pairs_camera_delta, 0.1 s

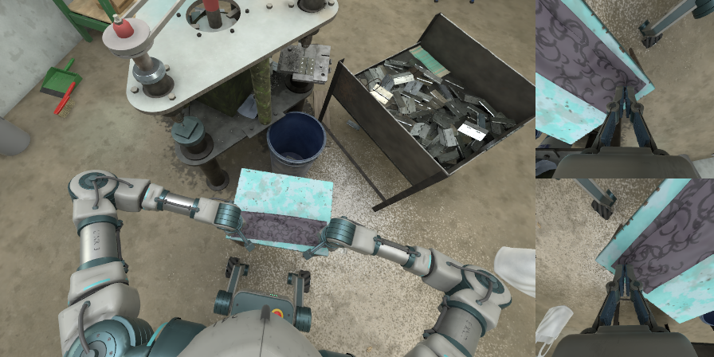R 201 229 802, 1 38 93, -59 -74 31, 1. L -113 184 818, 0 36 93, -81 55 -21, 2. Base. Head 10 69. Camera 1351, 0 -36 -93

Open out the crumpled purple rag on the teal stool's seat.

R: grip=-1 | L: rotation rx=+0.0 ry=+0.0 rz=+0.1 grip=-2 | base forward=+0 left=+0 turn_left=+0.0
